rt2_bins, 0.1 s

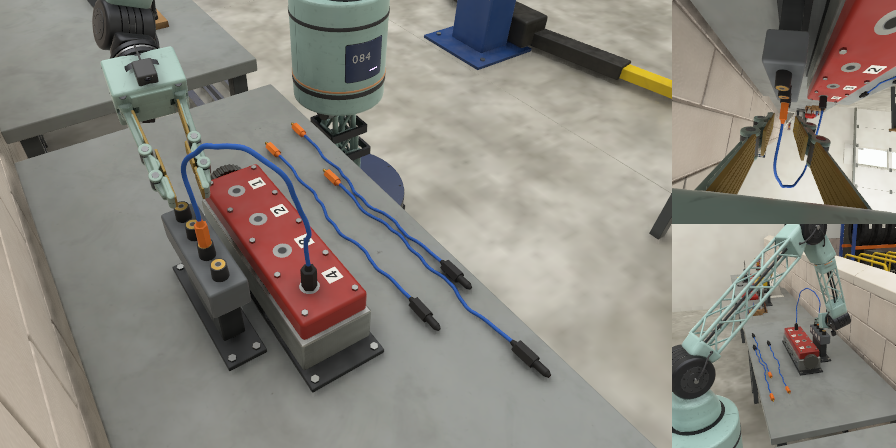R 652 -696 248, 92 -10 -37, 11 99 0, 39. Camera 1327 -845 798, -61 38 -70, 53 85 0

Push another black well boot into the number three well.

0 120 143 132 131 132 127 199
